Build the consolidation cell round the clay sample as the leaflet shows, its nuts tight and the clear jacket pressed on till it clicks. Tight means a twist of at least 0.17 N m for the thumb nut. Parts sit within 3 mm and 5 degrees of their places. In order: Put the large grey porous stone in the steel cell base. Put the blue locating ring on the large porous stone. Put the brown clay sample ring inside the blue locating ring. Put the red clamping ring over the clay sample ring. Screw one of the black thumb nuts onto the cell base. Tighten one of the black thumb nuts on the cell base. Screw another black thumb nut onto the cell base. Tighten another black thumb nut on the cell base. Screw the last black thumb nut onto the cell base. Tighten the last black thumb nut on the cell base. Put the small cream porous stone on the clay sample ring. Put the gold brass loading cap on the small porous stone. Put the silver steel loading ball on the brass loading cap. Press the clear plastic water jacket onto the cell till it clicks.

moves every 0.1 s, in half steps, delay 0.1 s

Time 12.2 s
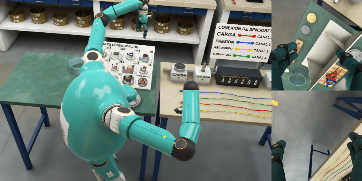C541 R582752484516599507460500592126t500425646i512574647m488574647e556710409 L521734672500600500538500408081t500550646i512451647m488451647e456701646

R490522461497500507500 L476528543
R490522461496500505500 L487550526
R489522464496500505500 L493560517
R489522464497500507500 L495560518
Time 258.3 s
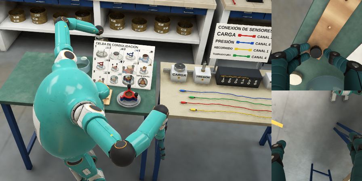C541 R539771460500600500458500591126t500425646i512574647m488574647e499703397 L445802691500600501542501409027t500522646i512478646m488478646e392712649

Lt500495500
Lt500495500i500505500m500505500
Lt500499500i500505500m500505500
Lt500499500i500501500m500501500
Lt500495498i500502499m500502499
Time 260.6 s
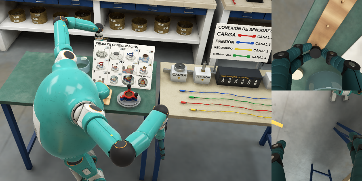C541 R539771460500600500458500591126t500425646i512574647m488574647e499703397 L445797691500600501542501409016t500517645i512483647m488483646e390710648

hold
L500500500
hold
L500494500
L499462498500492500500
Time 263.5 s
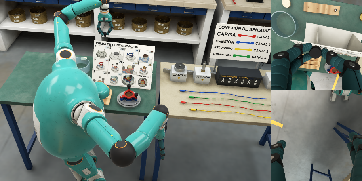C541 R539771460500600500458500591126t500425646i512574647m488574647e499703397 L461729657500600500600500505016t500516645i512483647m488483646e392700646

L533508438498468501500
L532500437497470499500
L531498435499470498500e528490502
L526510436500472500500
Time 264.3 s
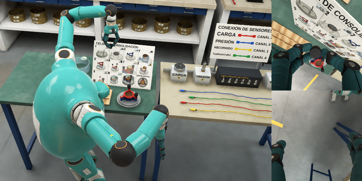C541 R539771460500600500458500591126t500425646i512574647m488574647e500703397 L473736628499600500589500546016t500516645i512483647m488483646e403699647

L521536435500478500500e533496502
L522536434500476500500
L524534432499476498500
L522528434499478498500
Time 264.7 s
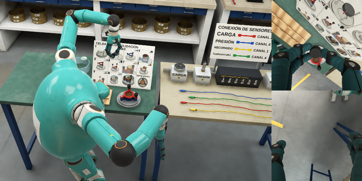C541 R539771460499600500458500591126t500425646i512574647m488574647e500703398 L478744614500600501579500561016t500516645i512483647m488483646e411699648

L521530435498478501500
L522532436498476501500
L523534435500476500500
L522536434499478498500e561496487
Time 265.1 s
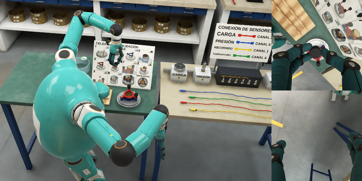C541 R539771460500600500458500591126t500425646i512574647m488574647e499703397 L482751600499600500567500574016t500516645i512483647m488483646e423699647

L519538433499478498500
L519538433500476500500
L519536436500476500500
L515544455497478499500
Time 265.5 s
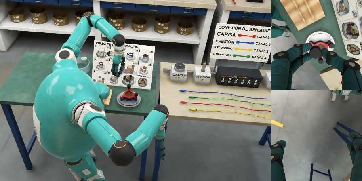C541 R539771460500600500458500591126t500425646i512574647m488574647e499703398 L487759585500600501554500584016t500516645i512483647m488483646e438699643

L511552478497478499500
L508556487498476501500
L506556488498478501500
L508556487498478501500
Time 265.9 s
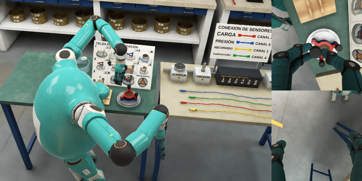C541 R538771460500600500458500591126t500425646i512574647m488574647e499703398 L489771579499600499538501592016t500516645i512483647m488483646e447703641

L508556487498478501500
L506548491498482501500
L505536494498486501500
L505526497497490499500e507508495
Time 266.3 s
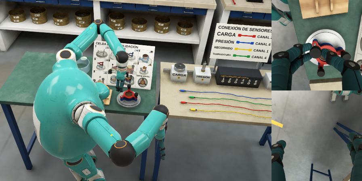C541 R539771460500600500458500591126t500425646i512574647m488574647e499703398 L491782577498600498524502597016t500516645i512483647m488483646e452709640

L504518495499492498500
L502512496500494500500
L501512497
L500506500500498500500
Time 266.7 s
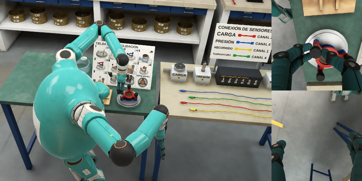C541 R538771460500600500458500591126t500425646i512574647m488574647e499703397 L492786576498600497519503598016t500516645i512483647m488483646e454710639

hold
hold
hold
L502502499
L502504499
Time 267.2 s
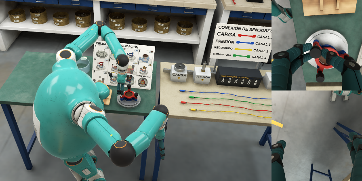C541 R538771460500600500458500591126t500425646i512574647m488574647e499703398 L492786576498600497518503598016t500516645i512483647m488483646e454711639

L502506499
L500506500
hold
hold
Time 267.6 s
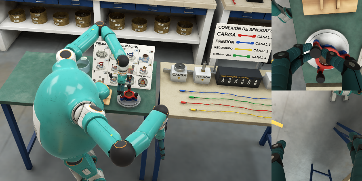C541 R539771460500600500458500591126t500425646i512574647m488574647e499703398 L492787576498600497518503598016t500516645i512483647m488483646e454712639

hold
L500500500
L500502500
L500504500i500507497
L500504500
L502504499
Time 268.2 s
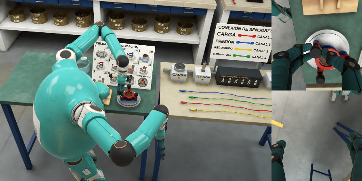C541 R539771460500600500458500591126t500425646i512574647m488574647e499703398 L492788576498600497518503598016t500516645i512483646m488483646e454712639

hold
L499502498
L499504498
L500504500
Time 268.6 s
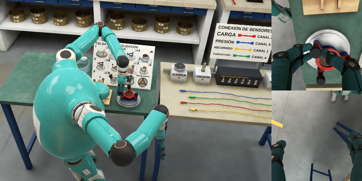C541 R539771460500600500458500591126t500425646i512574647m488574647e499703398 L492788576498600497518503598016t500516645i512483646m488483646e455712639

L500504500
L498504501
hold
L500504500
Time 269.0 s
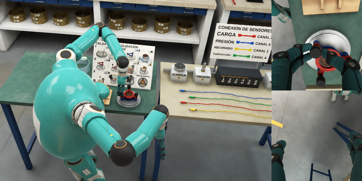C541 R539771460500600500458500591126t500425646i512574647m488574647e499703398 L492789576498600497518503598016t500517645i512483646m488483646e455713639

L500500500
hold
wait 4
L500500500500516500500
L500500500500550500500
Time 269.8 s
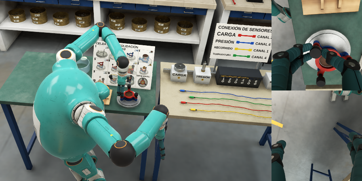C541 R539771460500600500458500591126t500425646i512574647m488574647e499703398 L492789576498600497518503598016t500517645i512483646m488484646e455713639

L502500499500578500500
L502502499500586500500
L502502499500588500500
L502502499500588500500
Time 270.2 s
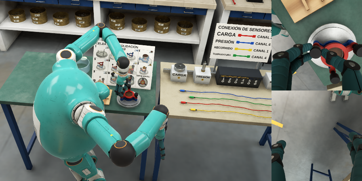C541 R539771460500600500458500591126t500425646i512574647m488574647e499703397 L492790576497600498563503578016t500517645i512483646m488484646e456714639

L502502499500586500500
L499502498500586500500
L499502498500588500500
L499500498500588500500
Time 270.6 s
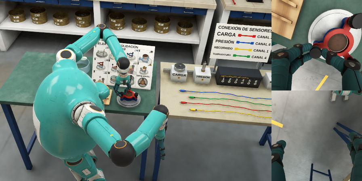C541 R539771460500600500458500591126t500425646i512574647m488574647e499703398 L492790575497600500597503523016t500517645i512483646m488484646e457716638

L499500498500588500500
L499502498500588500500
L499502498500588500500
L499500498500586500500
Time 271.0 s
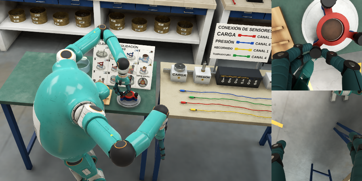C541 R539771460500600500458500591126t500425646i512574647m488574647e499703398 L492790575498600502591503458016t500517645i512483646m488484646e458717638

L499500498500586500500
L499502498500588500500
L500502500500588500500
L498500501500586500500
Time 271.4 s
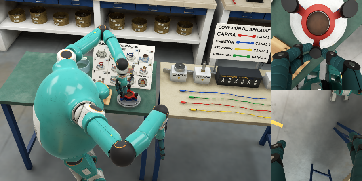C541 R539771460500600500458500591126t500425646i512574647m488574647e499703398 L492790574500600503546503411016t500516645i512483646m488484646e458718638

L498500501500586500500
L498502501500588500500
L498502501500588500500
L498500501500588500500
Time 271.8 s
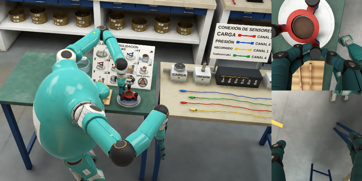C541 R539771460500600500458500591126t500425646i512574647m488574647e499703397 L491790574501600503483503402016t500517645i512483646m488484646e457719639

L500500500500588500500
L500502500500586500500
L498502501500586500500
L499500503500588500500
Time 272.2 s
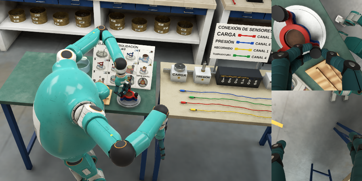C541 R538771460500600500458500591126t500425646i512574647m488574647e499703398 L491790575503600501426503433016t500516645i512483646m488484646e456720640

L501500502500588500500
L501502502500588500500
L501502502500586500500
L501500502500586500500
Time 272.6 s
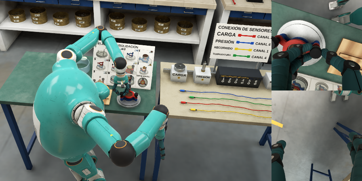C541 R538771460500600500458500591126t500425646i512574647m488574647e499703398 L491790575503600499400503492016t500517645i512483646m488484646e454720641

L501500502500588500500
L501502502500588500500
L501502502500576500500
L500502500500544500500
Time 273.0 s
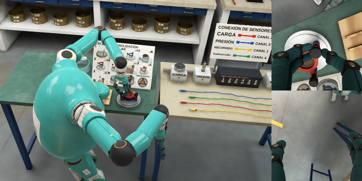C541 R539771460500600500458500591126t500425646i512574647m488574647e499703398 L491790576502600498416503555016t500517645i512483646m488484646e453721641

hold
hold
L499502498500456500500t500494498i500505499
L499502498500412500500t500497499i500502499m500502499e502496499
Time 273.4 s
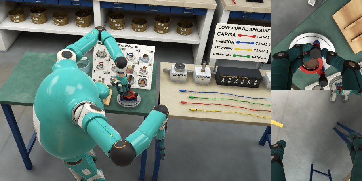C541 R539771460500600500458500591126t500425646i512574647m488574647e499703398 L491790576502600497429503570016t500517645i512483646m488484646e453721641

L501502497500396500500t500501500i500499500m500499500
L499502496500394500500t500502500i500498500m500498500
L499502496500394500500t500503500i500497500m500497500
L501500497500394500500t500503500i500496500m500496500e507498495
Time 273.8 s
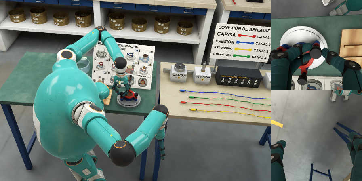C541 R538771460500600500458500591126t500425646i512574647m488574647e499703398 L491790575503600499400503507019t500518646i512482646m488482646e454721641

L501500497500396500500t500507500i500494500m500494500
L501500497499396498500m500495500
L502500499499394498500
L502500499500394500500e508496494
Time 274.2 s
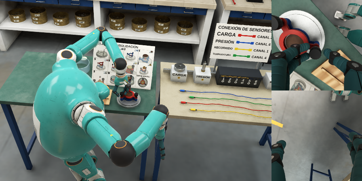C541 R539771460500600500458500591126t500425646i512574647m488574647e499703397 L491790574503600501425503434030t500524646i512477646m488477646e456722640

L502500499500396500500
L502500499500396500500
L502500499500396500500i500500501
L503500501500396500500
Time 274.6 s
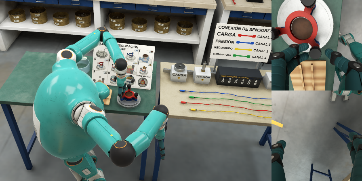C541 R539771460500600500458500591126t500425646i512574647m488574647e499703397 L491790574502600503495503400033t500526646i512476646m488475646e457722639

L502500503500396500500e503496498
L501500502500396500500
L503500501500394500500
L501500502500396500500
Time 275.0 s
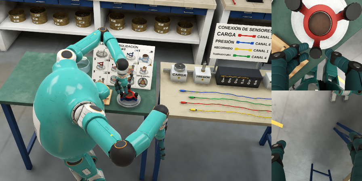C541 R539771460500600500458500591126t500425646i512574647m488574647e499703398 L492790575499600503567503426033t500526646i512475647m488475646e458722638

L499500503500396500500
L499500503500396500500e495496503
L501500502500396500500
L501500502500394500500
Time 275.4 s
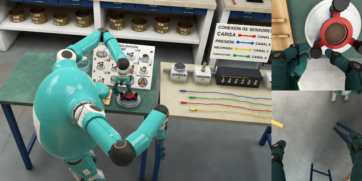C541 R539771460500600500458500591126t500425646i512574647m488574647e499703398 L492790575497600501600503495033t500526646i512476647m488475646e457722639

L499500503500394500500
L499500503500396500500e492496506
L498500501500396500500
L498500501500396500500
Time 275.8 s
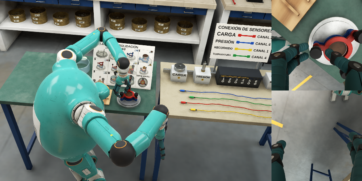C541 R539771460500600500458500591126t500425646i512574647m488574647e499703398 L492790575497600499574503568033t500526646i512476647m488475646e456722640

L498500501500396500500
L498500501500402500500e493494505
L500500500500440500500
L500500500500480500500
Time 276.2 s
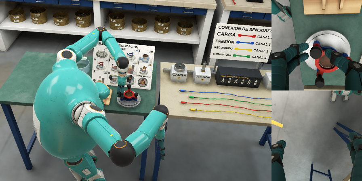C541 R539771460500600500458500591126t500425646i512574647m488574647e499703398 L492790576499600497506503600033t500526646i512476647m488475646e454722641

hold
hold
L500498500500500500500t500495500i500505500m500504501
Li500506500m500504501
L500498500t500494500i500506500m500505500
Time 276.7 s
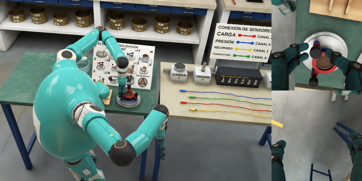C541 R539771460500600500458500591126t500425646i512574647m488574647e499703398 L492790576499600497497503600032t500525646i512476647m488476646e454721641

Lt500494500i500506500m500506500
Lt500494500i500506500m500506500
Lt500495500i500506500m500506500
Lt500500499i500501499m500506499
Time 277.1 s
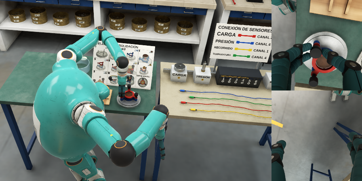C541 R539771460500600500458500591126t500425646i512574647m488574647e499703398 L492790576499600497497503600019t500518646i512482647m488482647e454721641

Lt500497499i500504499m500503499
Lt500493497i500506497m500504498
Lt500491497i500507498m500505498
L500500500500506500500t500493498i500506498m500504498
L502500499500536500500
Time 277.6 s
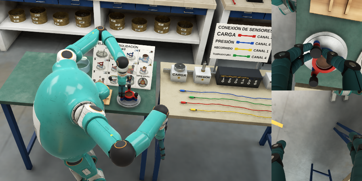C541 R539771460500600500458500591126t500425646i512574647m488574647e499703398 L492790576499600497497503600017t500518646i512484647m488484647e454721641

L502500499500570500500
L502502499500584500500
L502502499500586500500
L502502499500588500500
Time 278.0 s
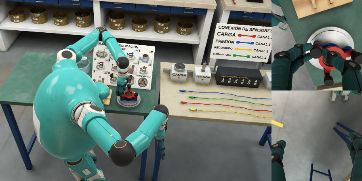C541 R539771460500600500458500591126t500425646i512574647m488574647e499703398 L492790576498600498546503589017t500518646i512484647m488484647e455722640

L502502499500588500500t500492497i500506498m500505499
L503502498500586500500t500491497i500507498
L503502498500586500500
L502500499500588500500i500508497m500506498
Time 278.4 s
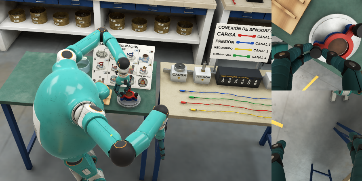C541 R538771460500600500458500591126t500425646i512574647m488574647e499703398 L492790575497600500591503542016t500517645i512483647m488484647e456723639

L501500497500588500500
L501502497500588500500
L501502497500588500500
L501500497500586500500
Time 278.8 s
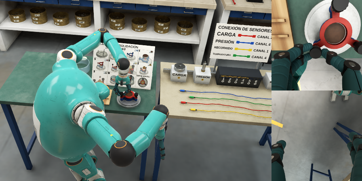C541 R538771460500600500458500591126t500425646i512574647m488574647e499703398 L492790575497600502597503477016t500517645i512483647m488484647e458724639

L501500497500586500500
L499502498500588500500
L499502498500588500500
L499502498500586500500
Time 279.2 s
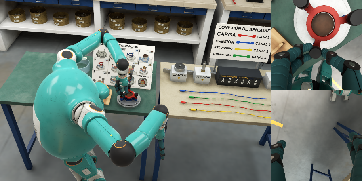C541 R538771460500600500458500591126t500425646i512574647m488574647e499703398 L492790574499600504563504423016t500517645i512483647m488483647e458724638

L499502498500586500500
L500502500498588501500
L500502500498588501500
L500500500500586500500
